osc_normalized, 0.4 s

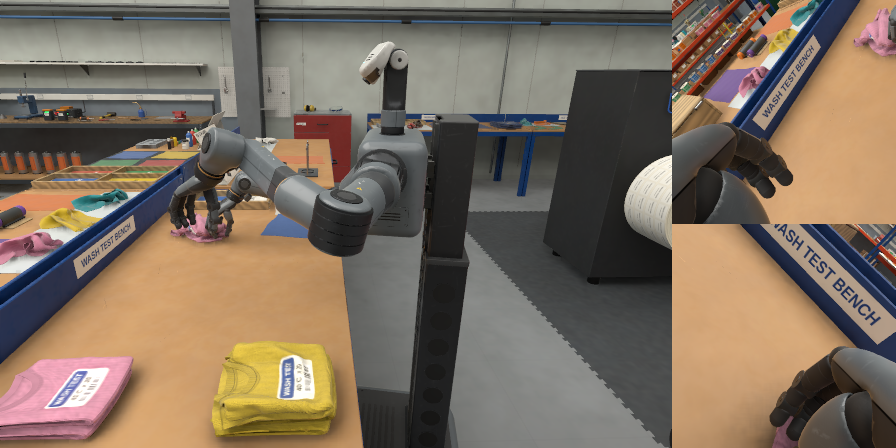R 670 -230 33, 0 0 -100, 89 46 0, 25, tips 17 26 124, 25 68 125, 6 67 125, -13 40 67. L 488 258 263, 0 0 -100, -94 34 0, 62, tips 17 -7 123, 27 -86 125, 6 -87 125, -16 -86 121. Base. Camera 29 1125 606, 14 -93 -35, -99 -15 1

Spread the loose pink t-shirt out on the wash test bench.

[0.010, -0.011, -0.012, 0.000, 0.000, 0.000, 0.47, 0.000, 0.000, 0.000, 0.000, 0.000, 0.000, 0.000, 0.000, 0.000, 0.000, 0.000, 0.000, 0.000, 0.000, 0.000, 0.000, 0.000, 0.000, -0.30, 0.000, 0.000, 0.000, 0.000, 0.000, 0.000, 0.000, 0.000, 0.000, 0.000, 0.000, 0.000, 0.000, 0.000, 0.000]
